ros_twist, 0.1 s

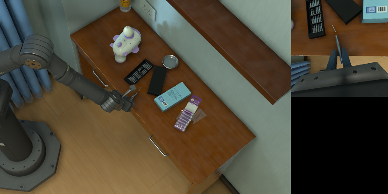R 105 -657 17, 48 -31 -82, -54 -84 0, 17. Camera -712 -754 1701, 45 1 -89, 11 -99 4

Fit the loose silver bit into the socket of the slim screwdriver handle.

twist: {linear: {x: 0.000, y: 0.000, z: 0.070}, angular: {x: 0.00, y: 0.00, z: 0.00}}
gripper: {position: 0.017}
